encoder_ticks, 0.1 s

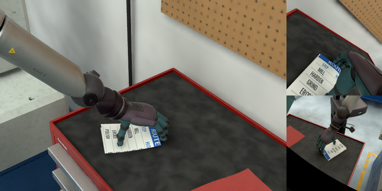R joints -13 34 -51 121 40 -2 1, 432 -291 18, 6 -12 -99, 43 -89 14, 94, tips 16 -18 120, 21 91 126, 4 91 125, -12 88 122, -27 89 109. Torso joints 718. Camera -317 -375 720, 79 9 -60, 12 -99 1
1899,2437,1463,3427,2499,2030,2055,94,16,-18,120,21,91,126,4,91,125,-12,88,122,-27,89,109,718

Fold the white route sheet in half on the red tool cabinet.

1931,2445,1470,3393,2489,2105,2049,91,15,-17,121,21,89,126,4,89,125,-12,84,122,-27,86,109,718
